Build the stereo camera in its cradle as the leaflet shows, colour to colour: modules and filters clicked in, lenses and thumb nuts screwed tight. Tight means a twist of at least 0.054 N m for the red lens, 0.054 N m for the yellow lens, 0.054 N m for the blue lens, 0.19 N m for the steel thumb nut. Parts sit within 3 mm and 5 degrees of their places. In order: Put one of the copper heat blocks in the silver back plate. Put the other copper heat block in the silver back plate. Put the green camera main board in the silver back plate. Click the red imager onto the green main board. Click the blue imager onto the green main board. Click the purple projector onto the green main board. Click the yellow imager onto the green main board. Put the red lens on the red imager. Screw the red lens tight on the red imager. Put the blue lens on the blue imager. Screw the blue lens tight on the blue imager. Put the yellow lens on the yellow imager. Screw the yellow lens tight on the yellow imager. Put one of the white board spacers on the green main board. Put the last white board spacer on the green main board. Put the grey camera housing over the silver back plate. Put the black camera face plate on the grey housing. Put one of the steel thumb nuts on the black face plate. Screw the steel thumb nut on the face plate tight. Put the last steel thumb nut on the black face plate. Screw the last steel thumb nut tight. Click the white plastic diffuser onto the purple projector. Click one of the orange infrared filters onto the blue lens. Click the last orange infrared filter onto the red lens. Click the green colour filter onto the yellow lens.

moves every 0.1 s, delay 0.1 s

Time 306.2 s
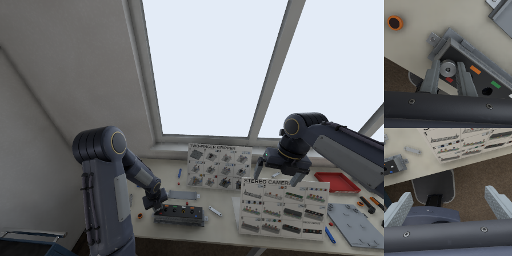C534 R572604318500600500597500476110e581541240 L454688333500600500596500527023e438556311

L499501499500553500500
L499501499500554500500
L499501499500554500500
L499501499500553500500
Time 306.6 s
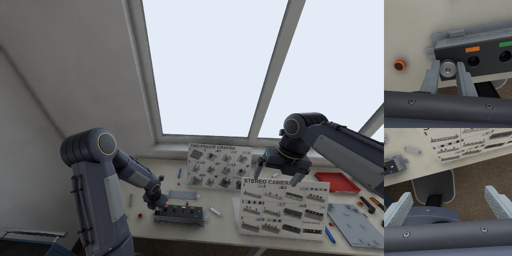C534 R572604318500600500597500476110e581541240 L454688333500600500586500449023e431558311

L499501499500553500500
L499501499500554500500
L499501499500554500500
L499501499500554500500
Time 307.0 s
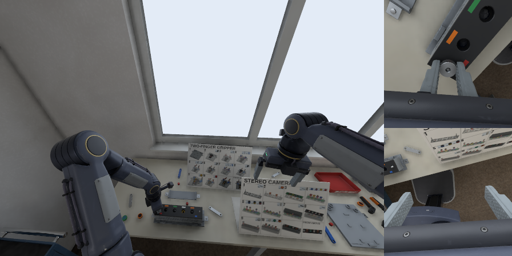C534 R572604318500600500597500476110e581541240 L454688333500600500522500403023e425560310

L499501499500554500500
L499501499500553500500
L499501499500554500500
L499501499500553500500e486509500
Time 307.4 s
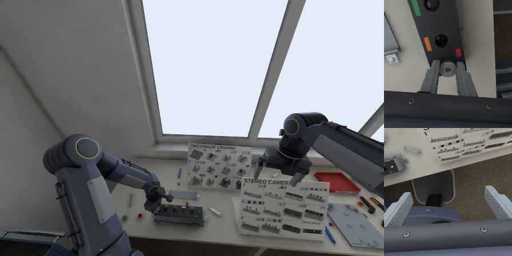C534 R572604318500600500597500476110e581541240 L454688333500600500444500417023e419563310

L500501499500554500500
L500501498500555500500
L500501498500554500500
L499500498500555500500
